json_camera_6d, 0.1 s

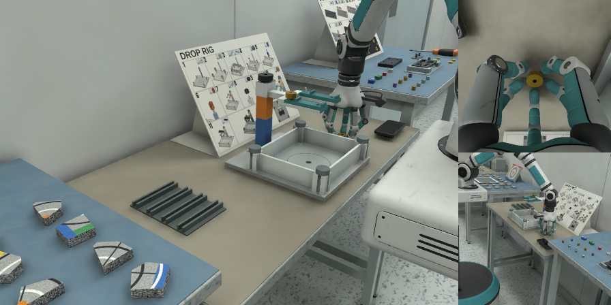R 333 -56 1191, 0 91 42, -100 -3 6, 39, tips 0 -28 146, 27 -8 146, 16 22 146, -16 22 146, -26 -9 147. Base. Camera 471, 0 -91 -42
{"arm": {"position": [0.333, -0.056, 1.191], "rotation": [-0.065, 0.423, -0.904, -0.998, -0.027, 0.059], "gripper": 0.039, "thumb": [0.000, -0.028, 0.146], "index": [0.027, -0.008, 0.146], "middle": [0.016, 0.022, 0.146], "ring": [-0.016, 0.022, 0.146], "little": [-0.026, -0.009, 0.147]}, "base": [0.000, 0.000, 0.000]}

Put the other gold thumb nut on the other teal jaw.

{"arm": {"position": [0.333, -0.057, 1.191], "rotation": [-0.065, 0.423, -0.904, -0.998, -0.027, 0.059], "gripper": 0.031, "thumb": [0.000, -0.023, 0.146], "index": [0.023, -0.007, 0.146], "middle": [0.014, 0.020, 0.146], "ring": [-0.015, 0.020, 0.146], "little": [-0.022, -0.007, 0.147]}, "base": [0.000, 0.000, 0.000]}
